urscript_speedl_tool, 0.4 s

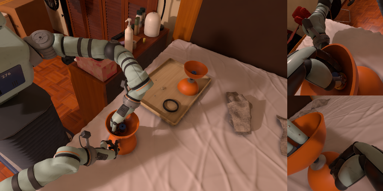R -59 634 319, 21 45 87, 87 32 -38, 0, tips 18 37 67, 14 45 106, 5 37 62. L -44 577 355, 0 100 0, 61 0 79, 15, tips 14 -24 104, 18 -50 104, 3 -53 104. Base. Camera 687, 7 74 67, 100 -9 0

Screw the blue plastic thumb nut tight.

speedl(in_tool([0.000, 0.000, 0.000, 0.00, 0.00, 0.00]), a=5) # right
rq_move(255) # right
set_thumb([0.000, 0.000, 0.000]) # right
set_index([-0.001, -0.007, -0.001]) # right
set_middle([0.000, 0.000, 0.000]) # right
speedl(in_tool([-0.002, 0.000, 0.000, 0.01, 0.00, 0.46]), a=5) # left
rq_move(253) # left
set_thumb([0.012, -0.007, -0.001]) # left
set_index([0.000, 0.003, 0.000]) # left
set_middle([0.000, 0.005, -0.002]) # left
set_base([0.000, 0.000, 0.000])
